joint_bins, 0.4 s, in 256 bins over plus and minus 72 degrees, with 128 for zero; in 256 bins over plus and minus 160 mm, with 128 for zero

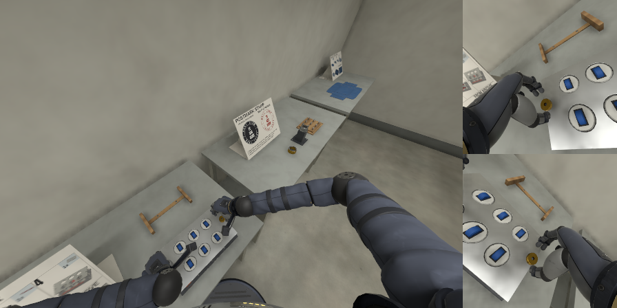R joints 62 22 -112 96 24 -35 54, 425 31 89, 0 0 -100, 58 82 0, 44, tips 15 17 124, 23 76 125, 7 76 125, -10 40 66, -21 39 59. L joints 6 47 -76 126 -11 -106 130, 244 234 88, 0 0 -100, -59 -81 0, 44, tips 15 -17 124, 24 -76 125, 6 -76 125, -10 -41 66, -21 -39 59. Torso joints 935. Base. Camera 131 -4 799, 70 -3 -71, -4 -100 0

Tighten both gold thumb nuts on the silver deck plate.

124 128 128 123 125 131 128 75 129 138 127 128 123 128 128 123 127 128 128 126 128 128 127 126 127 128 122 126 133 130 77 129 118 127 127 134 127 128 134 127 128 128 128 128 128 127 128 128 128 128
